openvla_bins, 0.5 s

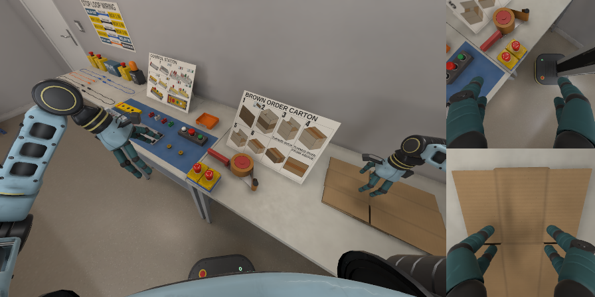R 591 137 608, 0 64 77, 54 -65 54, 81, tips 19 -49 131, 19 48 131, -19 49 131, -19 -49 131. L -232 16 457, 42 55 72, 11 76 -64, 112, tips 19 66 131, 19 -66 131, -19 -66 131, -19 66 131. Base. Head -6 50. Camera 1484, 0 -64 -77

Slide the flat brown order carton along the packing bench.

131 152 157 126 128 128 185 128 128 128 128 128 128 128 128 128 128 128 128 128 128 128 128 128 128 255 128 128 128 128 128 128 128 128 128 128 128 128 128 128 128 128 128
